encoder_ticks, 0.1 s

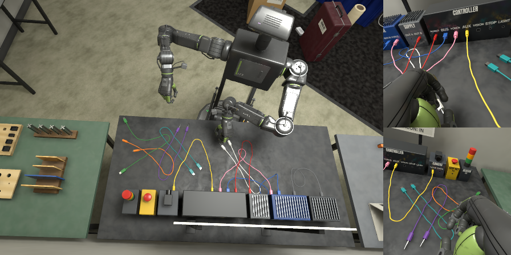R joints -46 74 66 129 91 -69 38, 359 -346 232, 4 38 -93, 100 -7 1, 4, tips 17 33 106, 18 61 108, 6 44 74, -10 40 66, -21 39 59. L joints 77 5 -96 108 37 -107 148, 432 -55 82, 25 -29 -92, -74 -67 0, 5, tips 17 -32 106, 18 -61 108, 6 -43 74, -10 -40 66, -21 -39 60. Torso joints 410. Base. Camera 926 -120 1258, -39 -8 -92, -31 95 6
1527,2891,2804,3516,3081,1261,2475,4,17,33,106,18,61,108,6,44,74,-10,40,66,-21,39,59,2922,2109,960,3281,2474,828,3734,5,17,-32,106,18,-61,108,6,-43,74,-10,-40,66,-21,-39,60,410,0,0,2048

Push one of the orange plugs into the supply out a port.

1527,2891,2804,3514,3082,1261,2473,4,17,33,106,18,61,108,6,44,74,-10,40,65,-21,39,59,2922,2107,960,3279,2475,828,3733,5,17,-33,106,18,-61,108,6,-44,74,-10,-40,66,-21,-39,59,410,26,-36,2031
